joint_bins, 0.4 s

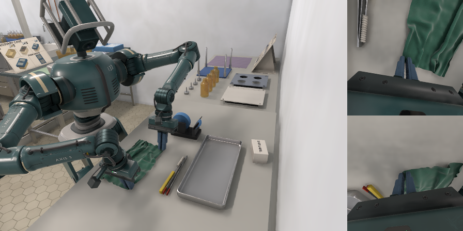R joints 77 48 -79 100 94 -85 -55, 457 -176 895, -7 24 -97, -96 -27 0, 7. L joints 106 30 -115 113 -84 55 4, 407 45 895, 6 -24 -97, -96 -26 0, 6. Torso joints 353. Base. Camera 933 -485 1440, -57 67 -48, 77 63 -5

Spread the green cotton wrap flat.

128 128 128 128 128 128 129 3 128 128 128 128 128 128 128 1 128 128 128 128
